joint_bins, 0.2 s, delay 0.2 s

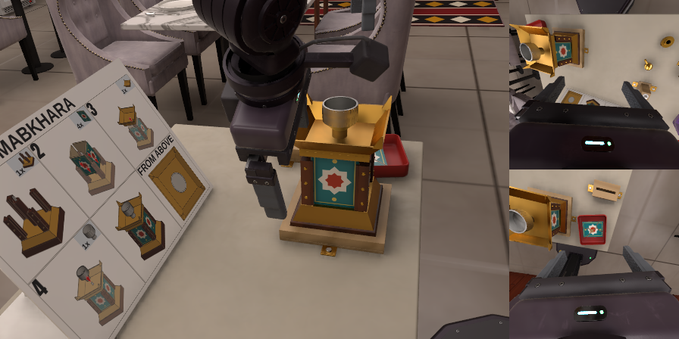R joints 153 26 -123 108 -74 52 -36, 419 -121 1061, 0 0 -100, 31 -95 0, 108. L joints -7 126 13 104 -67 57 127, 429 332 1025, 1 -41 -91, -2 91 -41, 110. Torso joints 606. Camera 297 763 1296, 31 -79 -53, -94 -32 -8

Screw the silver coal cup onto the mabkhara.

done
